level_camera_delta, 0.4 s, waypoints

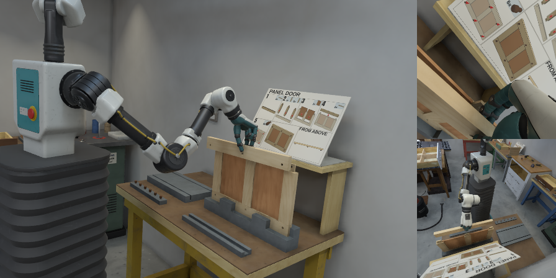R 168 279 1340, 16 96 -23, 78 2 63, 14, tips 15 26 125, 24 55 126, 6 55 126, -10 42 56, -22 42 51. Base. Camera 607, 1 19 98, 100 -8 0

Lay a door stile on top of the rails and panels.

R534463524502500500487t501518495i498490496m499491496r500500500l500500500 B500500500
